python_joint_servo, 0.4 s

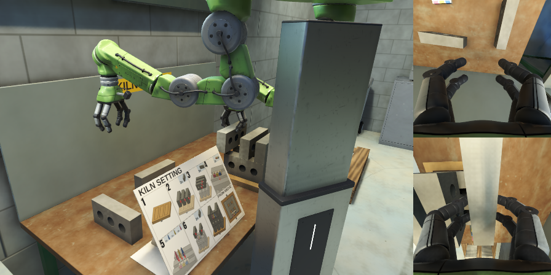R joints -19 -19 68 58 53 -137 40, 460 -65 248, 0 1 -100, 86 52 0, 43, tips 19 -28 146, 18 31 146, -18 31 146, -18 -28 146. L joints 48 -20 93 42 115 154 14, 357 500 354, 0 0 -100, -60 80 0, 57, tips 19 36 146, 18 -37 147, -18 -36 147, -18 36 147. Torso joints 836. Base. Camera -663 587 681, 85 -39 -35, -40 -91 3
right.servo_j([-0.329, -0.329, 1.193, 1.019, 0.922, -2.399, 0.698])
right.gripper.move(0.043)
right.move_thumb(0.019, -0.028, 0.146)
right.move_index(0.018, 0.031, 0.146)
right.move_middle(-0.018, 0.031, 0.146)
right.move_ring(-0.018, -0.028, 0.146)
left.servo_j([0.835, -0.341, 1.619, 0.733, 2.004, 2.686, 0.241])
left.gripper.move(0.057)
left.move_thumb(0.019, 0.036, 0.146)
left.move_index(0.018, -0.037, 0.147)
left.move_middle(-0.018, -0.036, 0.147)
left.move_ring(-0.018, 0.036, 0.147)
torso.move(0.836)
base.move(0.000, 0.000, 0.000)

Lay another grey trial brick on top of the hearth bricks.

right.servo_j([-0.214, -0.347, 1.176, 1.050, 0.913, -2.395, 0.579])
right.gripper.move(0.028)
right.move_thumb(0.019, 0.006, 0.131)
right.move_index(0.018, -0.017, 0.121)
right.move_middle(-0.018, -0.018, 0.121)
right.move_ring(-0.018, 0.018, 0.121)
left.servo_j([0.837, -0.344, 1.619, 0.736, 2.006, 2.685, 0.240])
left.move_index(0.018, -0.036, 0.147)
left.move_ring(-0.018, 0.035, 0.146)
